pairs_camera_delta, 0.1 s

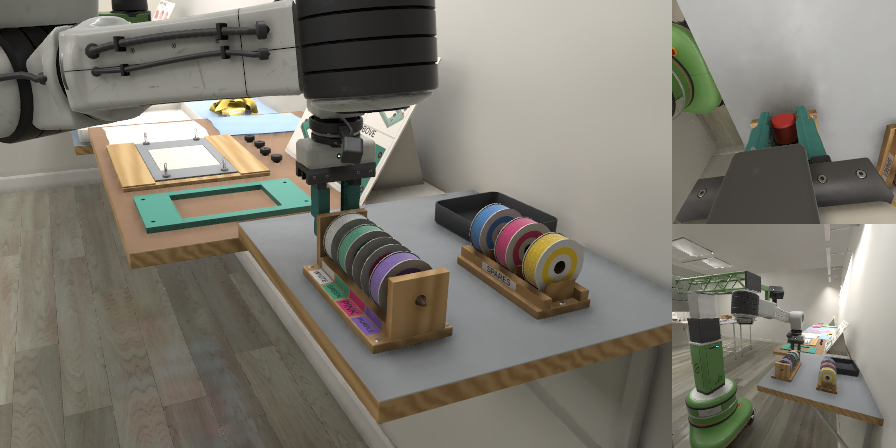R -1 5 885, -1 93 37, 92 -14 37, 30. Camera 383, 1 -93 -37

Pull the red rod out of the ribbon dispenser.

position x=+0 y=+1 z=+0 grip=-18
